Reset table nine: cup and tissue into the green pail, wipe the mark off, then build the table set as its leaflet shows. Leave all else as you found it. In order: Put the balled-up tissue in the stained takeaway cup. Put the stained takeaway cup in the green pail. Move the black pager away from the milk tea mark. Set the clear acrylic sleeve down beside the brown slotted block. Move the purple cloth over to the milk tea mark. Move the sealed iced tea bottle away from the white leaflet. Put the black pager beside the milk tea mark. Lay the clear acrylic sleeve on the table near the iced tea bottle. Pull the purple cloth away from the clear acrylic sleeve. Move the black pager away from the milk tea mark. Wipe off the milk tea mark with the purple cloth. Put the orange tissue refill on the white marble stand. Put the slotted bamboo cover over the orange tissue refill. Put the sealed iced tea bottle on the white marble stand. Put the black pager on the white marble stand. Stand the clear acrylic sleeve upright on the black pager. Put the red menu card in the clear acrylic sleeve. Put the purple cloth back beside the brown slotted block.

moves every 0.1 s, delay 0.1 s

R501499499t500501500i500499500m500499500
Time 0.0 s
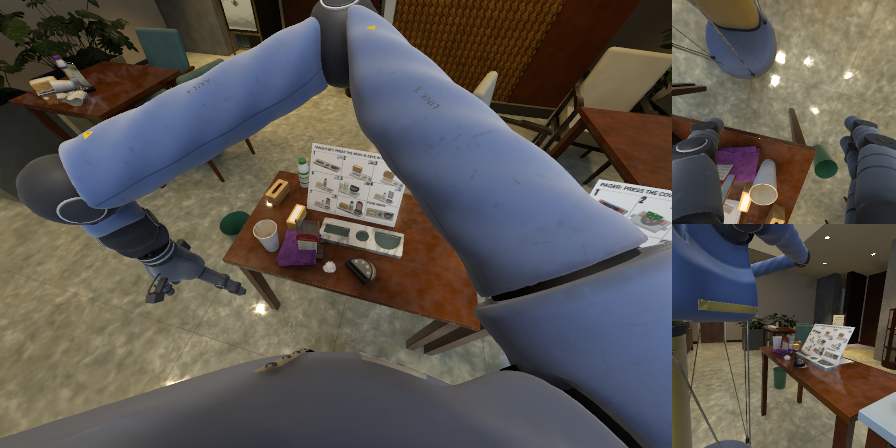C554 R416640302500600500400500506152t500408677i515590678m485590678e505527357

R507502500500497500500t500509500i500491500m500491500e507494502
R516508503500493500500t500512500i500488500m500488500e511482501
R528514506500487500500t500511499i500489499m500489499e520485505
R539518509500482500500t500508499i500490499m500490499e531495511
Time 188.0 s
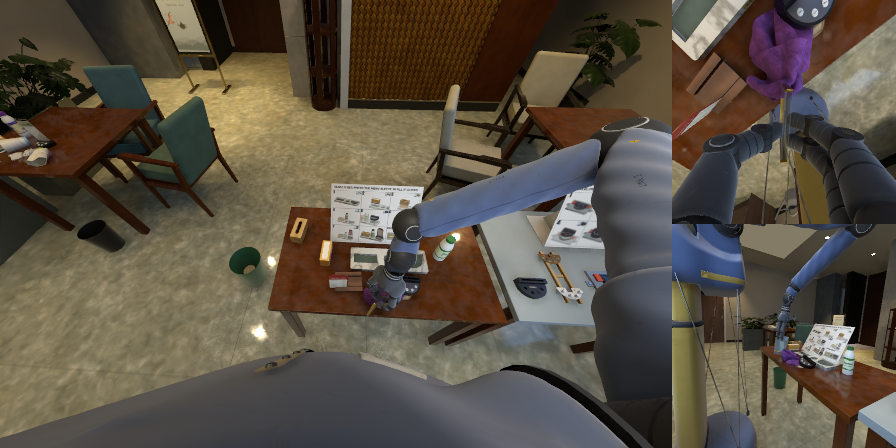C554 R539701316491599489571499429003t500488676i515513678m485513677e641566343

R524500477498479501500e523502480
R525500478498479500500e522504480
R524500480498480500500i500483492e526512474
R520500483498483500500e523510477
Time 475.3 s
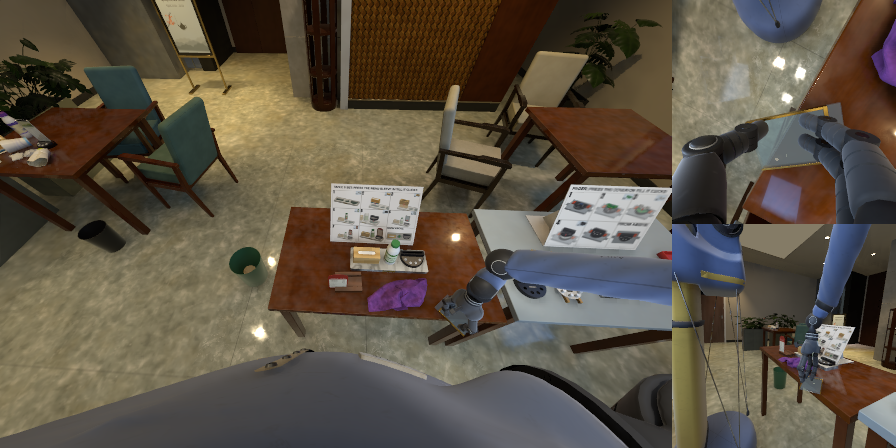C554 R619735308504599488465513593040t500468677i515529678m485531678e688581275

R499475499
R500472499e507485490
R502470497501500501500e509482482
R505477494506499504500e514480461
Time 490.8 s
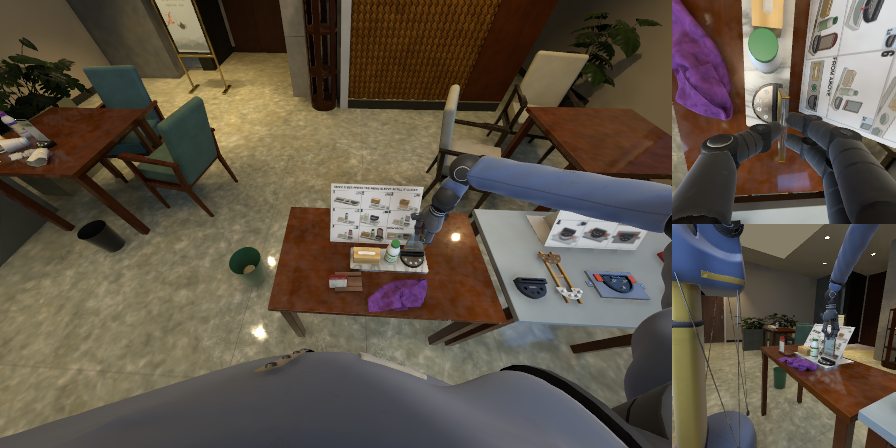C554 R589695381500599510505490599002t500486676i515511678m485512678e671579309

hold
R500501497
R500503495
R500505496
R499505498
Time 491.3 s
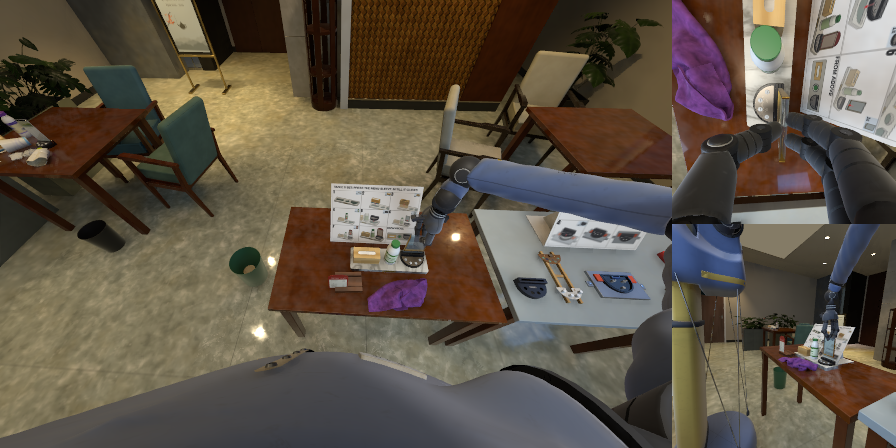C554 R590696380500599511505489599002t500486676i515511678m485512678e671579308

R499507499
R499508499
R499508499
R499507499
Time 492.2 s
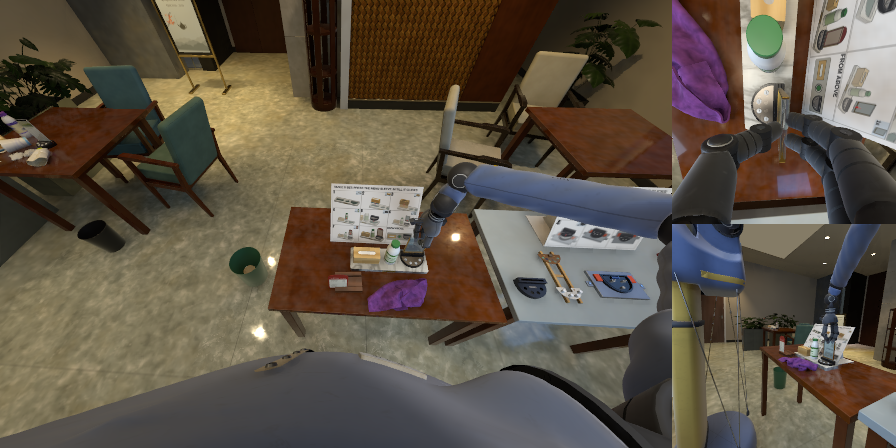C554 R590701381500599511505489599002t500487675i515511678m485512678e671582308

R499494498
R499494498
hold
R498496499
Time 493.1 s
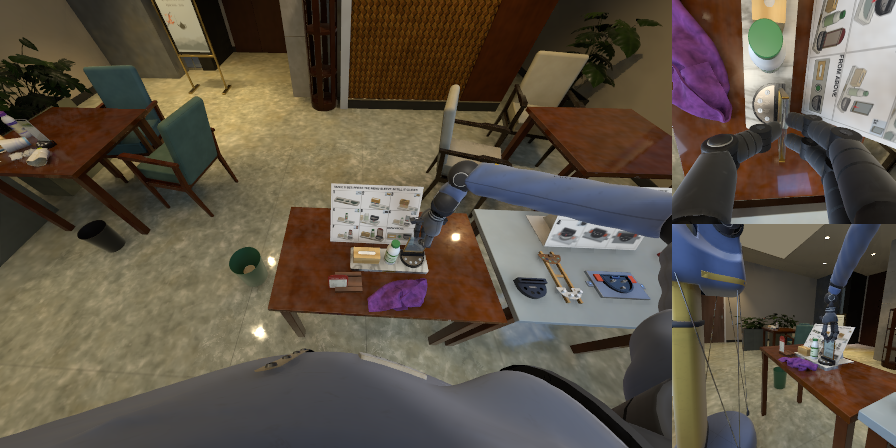C554 R590699380500599511505489599003t500486676i515511678m485511678e671581308

Rt500499500i500501500m500501500
Rt500497500i500503500m500502500
Rt500497500i500503500m500503500
Rt500494500i500506499m500506499
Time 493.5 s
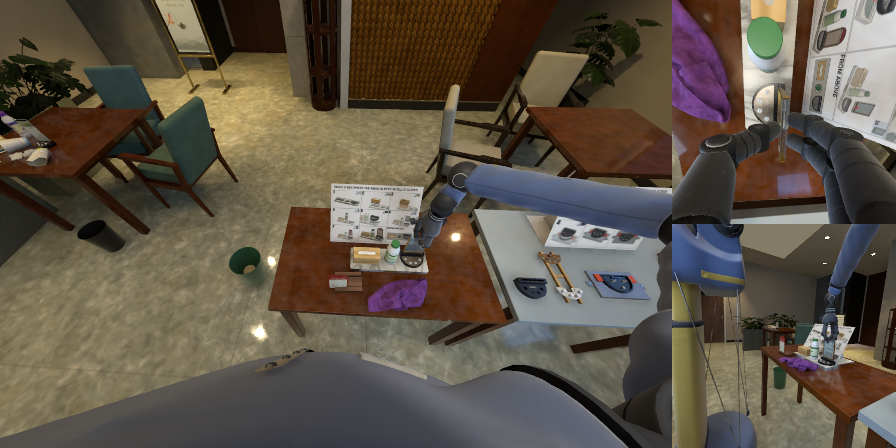C554 R590700380500599511505489599006t500484676i515513678m485513678e671582308

Rt500496500i500507499m500507499
Ri500506500m500506500
Ri500502500m500502500
R499497499t500499501i500501501m500501501
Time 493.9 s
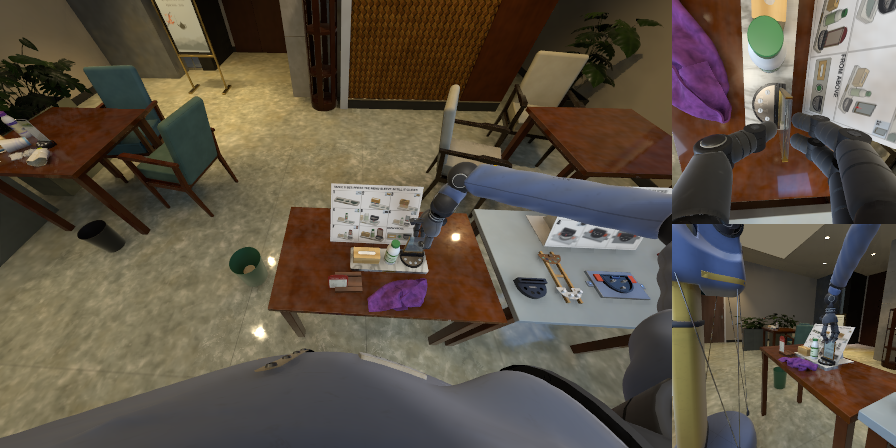C554 R590701380500599511505489599018t500479676i515519677m485520677e671582308

R499487499t500502500i500498500m500498500
R497477498500498500500t500501500e504488499
R489475494500489500500t500504499i500497499m500497499e502487502
R480478491500480500500t500499500i500499500m500499500e499492504
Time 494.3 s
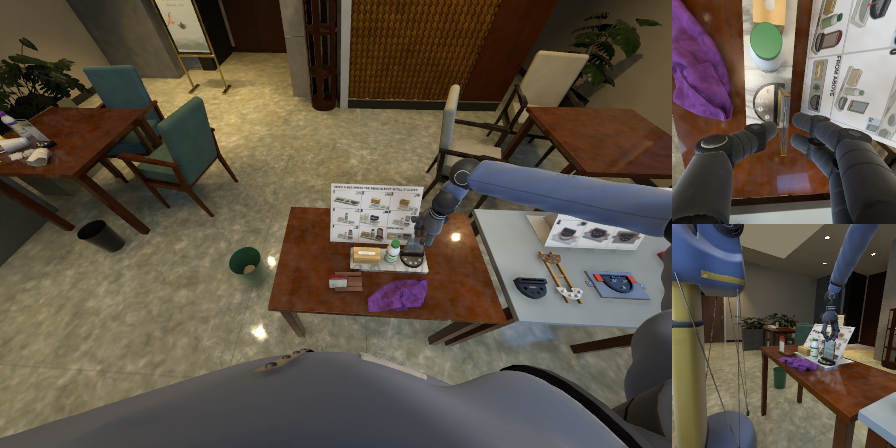C554 R590696380500599511504489599018t500480676i515520678m485520678e671579308

R473483488499473499500e497495507
R470486487499469499500t500498501e494495510
R468488485499468500500e492497511
R468487485499468500500e491488515
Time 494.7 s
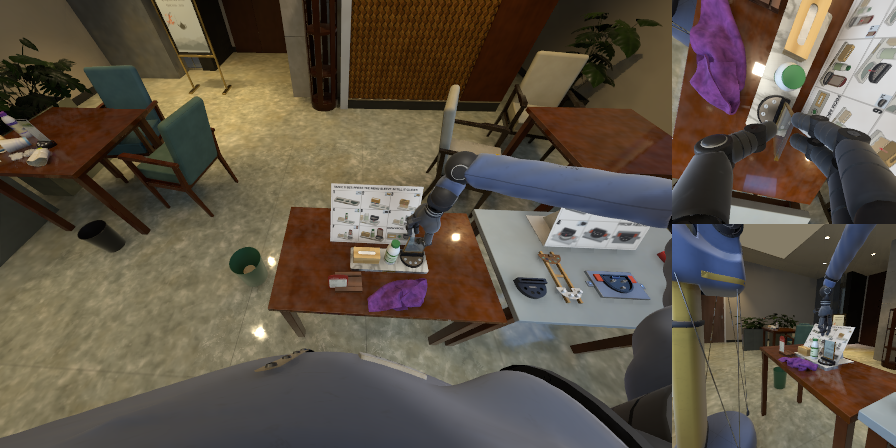C554 R579688375497599510466489593017t500479676i515519678m485519678e670576311

R469487485499468499500e490480519
R469488485499468499500e489485518
R468490485499467500500e488493516
R469491486499468500500e486494517
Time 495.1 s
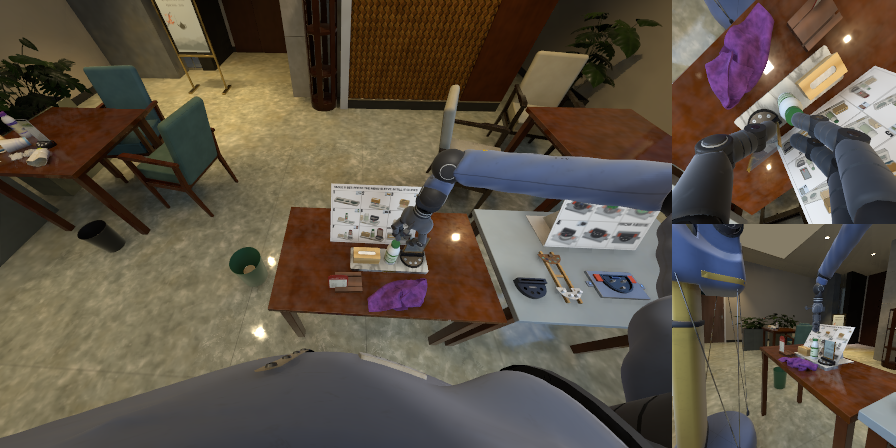C554 R568684370494600507430491571018t500479677i515519678m485519678e665570319

R469492486499468500500e482484522
R469494486499468500500e479482524
R468497485499468499500
R469499484499468499500
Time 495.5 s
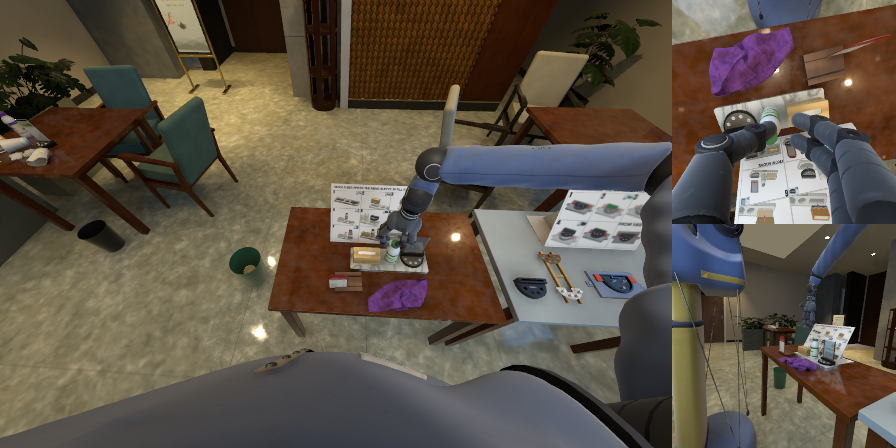C554 R554681364492600503404491528018t500479677i515519678m485519678e657564329

R469500485499468500500
R469502486500468500500
R468505485500468500500e473503521
R468507485500468499500e472502522
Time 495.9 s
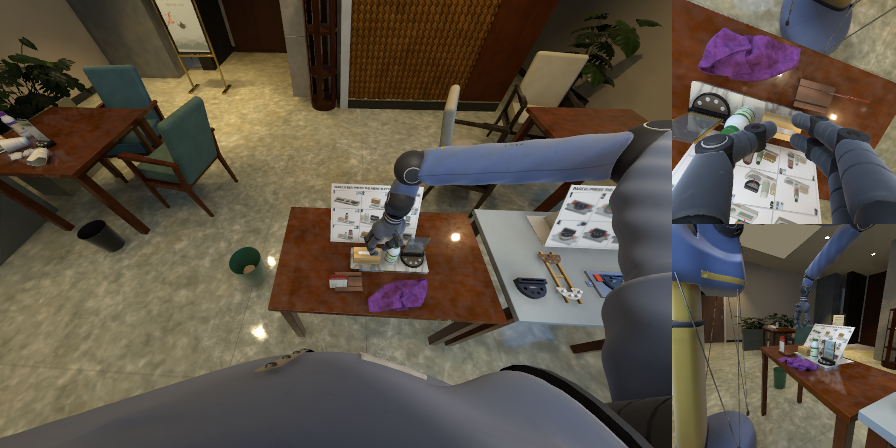C554 R540682356493600498404493474018t500479677i515519678m485519678e646565339

R468509485501468499500e470505521
R468510485501468500500e470506519
R469511485500468500500
R469512485500468500500
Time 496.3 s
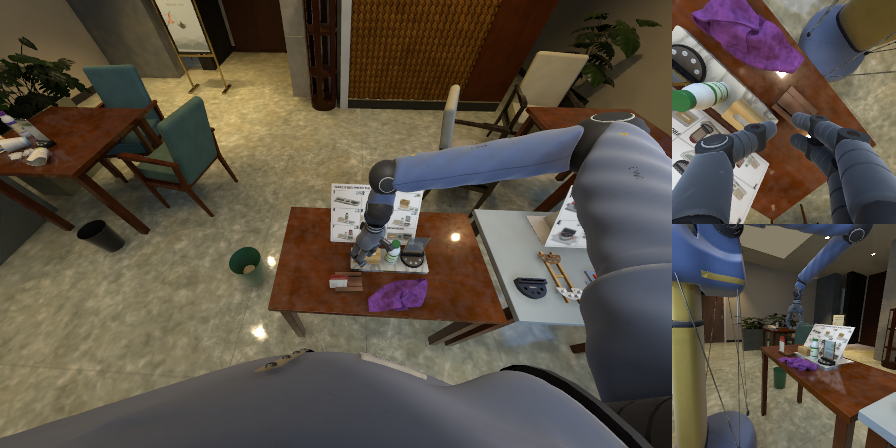C554 R528685350495600496424494435018t500479677i515519678m485519678e632567349

R469513485501468499500
R469513485501468499500
R471512485500470500500
R474510487500474500500e469504512
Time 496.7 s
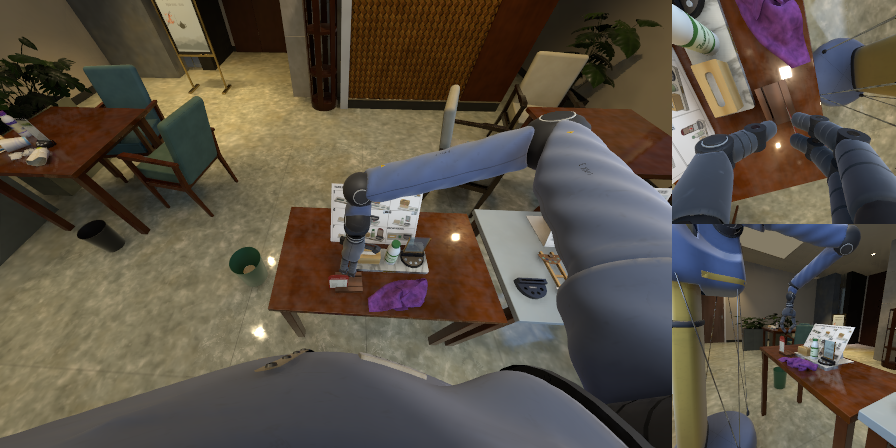C554 R513692343499600495470495405018t500479677i515519678m485519678e615571357

R480507490501480500500e475502509
R486504493501486500500
R493502496500493500500
R497500498
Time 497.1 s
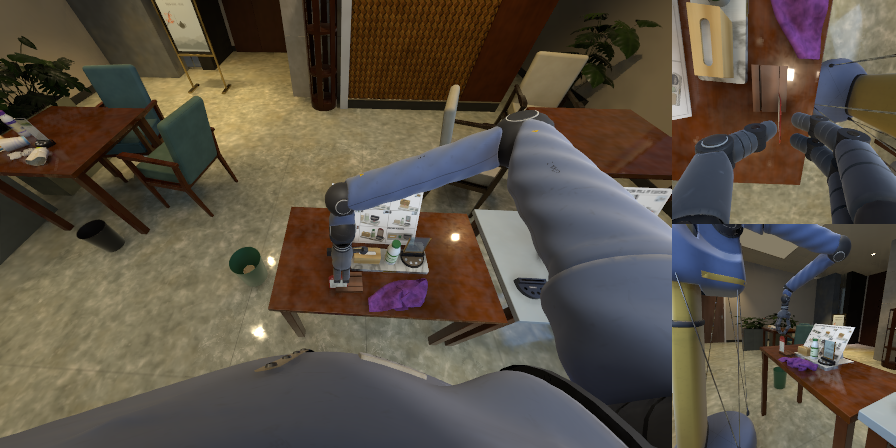C554 R506696339500600495499495400018t500479677i515519678m485519678e603573361

hold
hold
R497504503
R495510507500501500500
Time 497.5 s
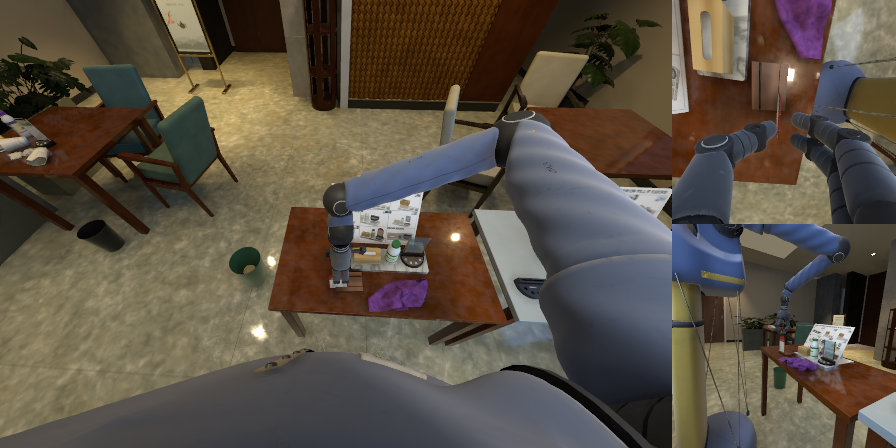C554 R504696339500600495503495400018t500479677i515519678m485519678e602573362

R496517505
R498520502
R499518499
R499513499
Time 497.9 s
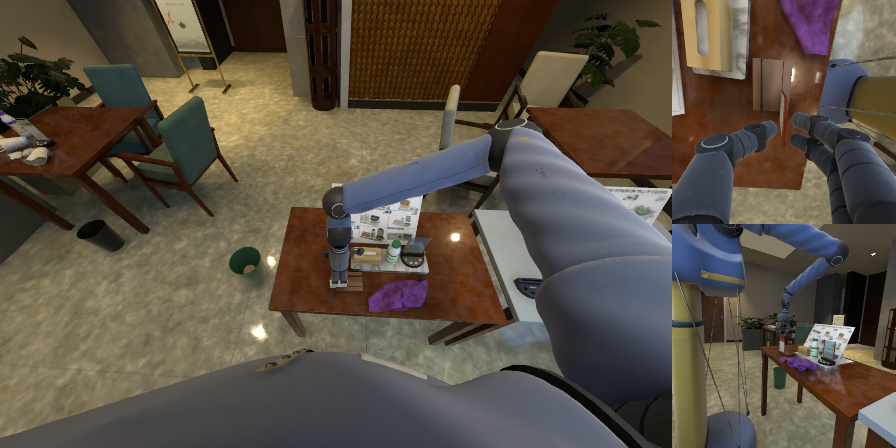C554 R503703341500600495502495400018t500479677i515519678m485519678e601578361

hold
R499501499
hold
hold
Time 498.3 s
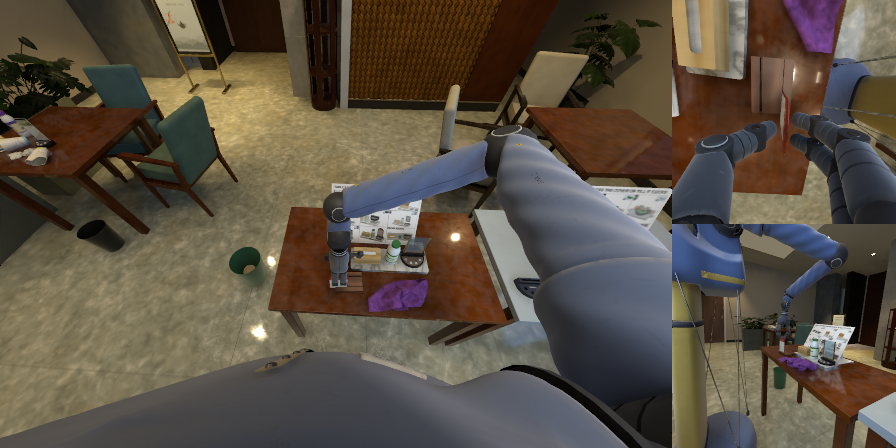C554 R503707341500600495502495400018t500479677i515519678m485519678e601581361

Rt500505500i500496500m500496500
Rt500506500m500495500
Rt500506500i500495500
Rt500506500i500495500m500495500
Rt500506500i500495500m500495500
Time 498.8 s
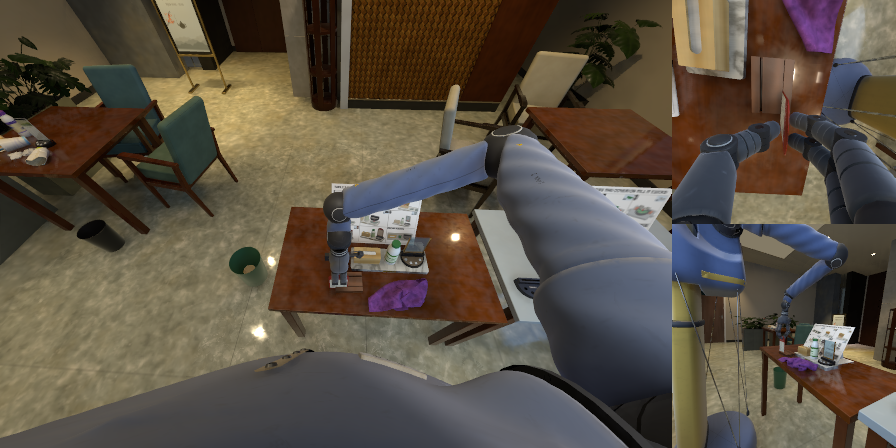C554 R503707341500600495502495400010t500484677i515516678m485516678e601581361

Rt500506500i500495500m500495500
Ri500495500m500495500
Rt500502499i500499500m500499500
Rt500509495i500494497m500494497
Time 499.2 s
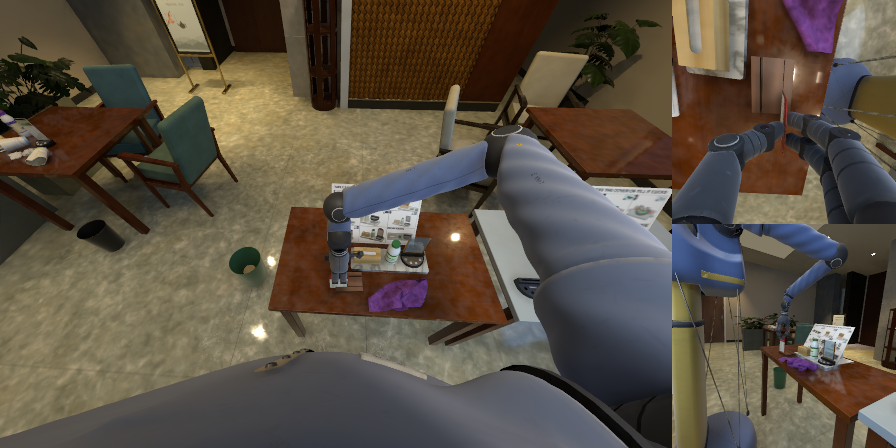C554 R503707341500600495502495400000t500490678i515510679m485510679e601581361

Rt500518491i500488494m500488494
Rt500523488i500483492m500483492
R499497499
R499487499i500483492m500483492
R502475500
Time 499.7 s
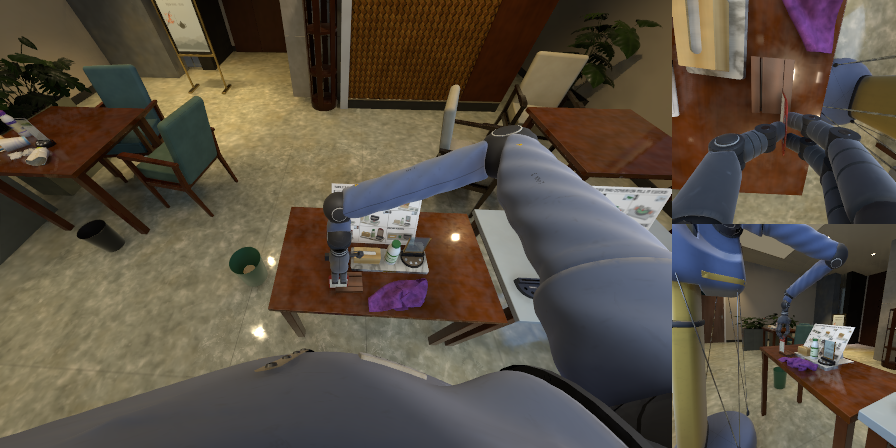C554 R503707341500600495502495400000t500492676i515510678m485510678e601580361

R512467505
R524463511500501500500e532469494
R532461514e539466490
R535461515e541466487
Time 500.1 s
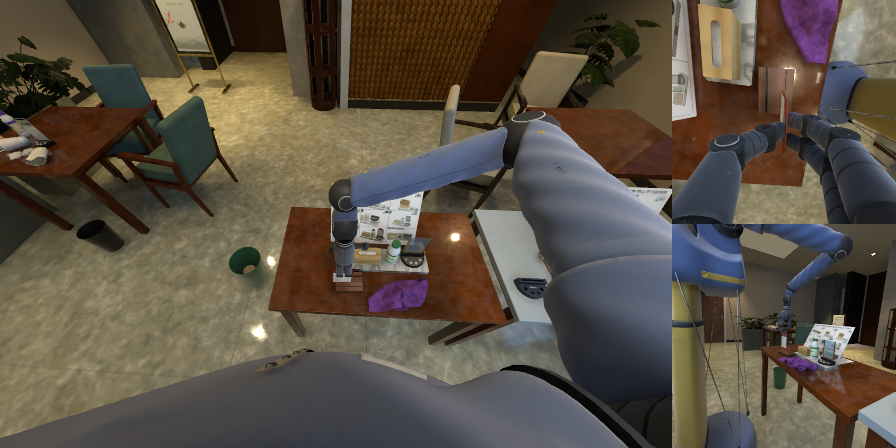C554 R509694344500600496502496400000t500492676i515510678m485510678e609570360

R535462515e540466485
R535462516500501500500
R536463517
R538464516
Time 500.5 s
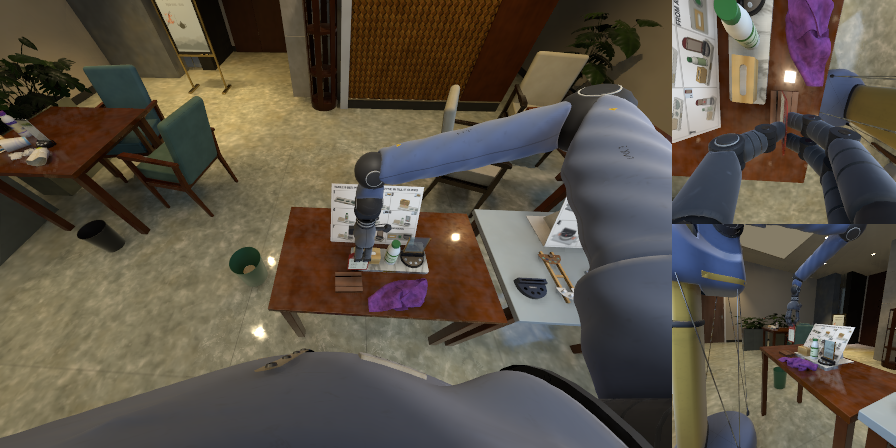C554 R525677351499600496501496400000t500492676i515510678m485510678e626555353

R540468517499501499500
R542472519e536473474
R544477520e532463474
R546482520500501499500e530470473
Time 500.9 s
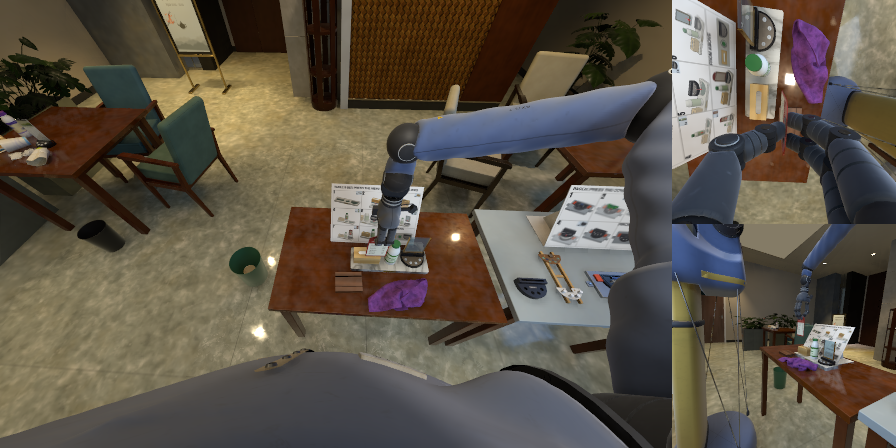C554 R543663359499600495500495400000t500492676i515510678m485510678e643544342

R547488521e531486472
R549495521500501499500e530497472
R550502521e527502474
R548507521500501499500e525505476
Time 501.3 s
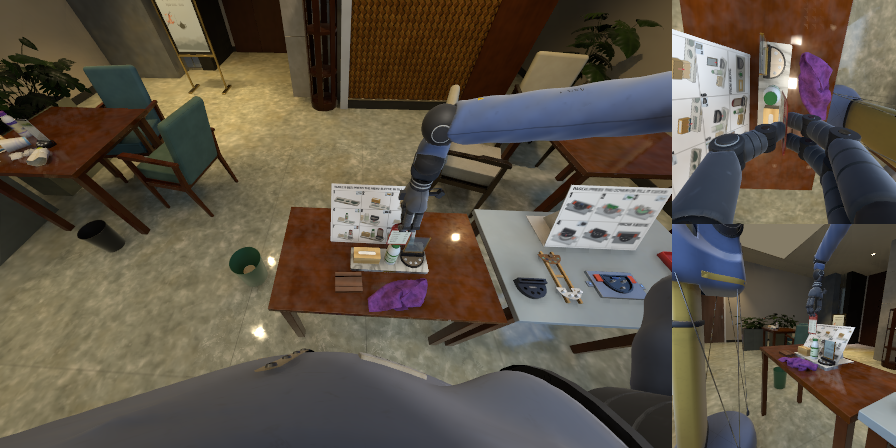C554 R564658369499600495499495400000t500492676i515510678m485510678e656535331

R545507520e521505479
R541507518e516504483
R531505513501501499500e512503487
R520502508
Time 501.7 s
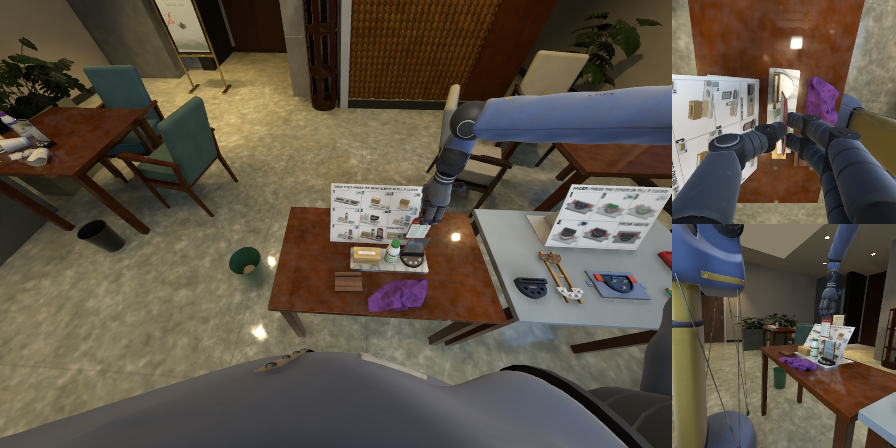C554 R584662378499600495498495400000t500492676i515510678m485510678e664536322

R509500504
hold
hold
hold
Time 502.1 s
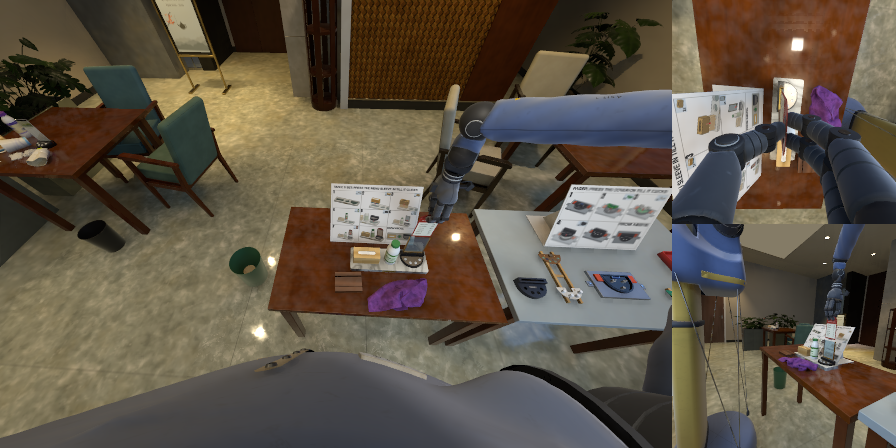C554 R590663381500600495497495400000t500492676i515510678m485510678e666537319

hold
hold
R499498498
hold
hold
